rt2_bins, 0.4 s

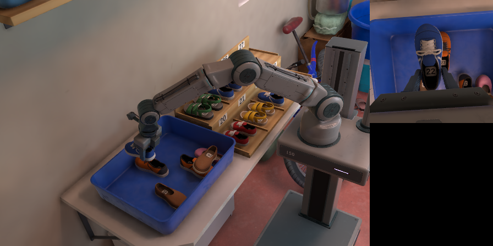R 536 -497 159, 1 -26 -97, -100 -3 0, 48. Base. Camera 1201 318 1076, -59 -53 -61, -59 80 -12

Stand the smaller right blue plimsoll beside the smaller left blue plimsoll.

0 68 146 148 128 128 128 166 128 128 128
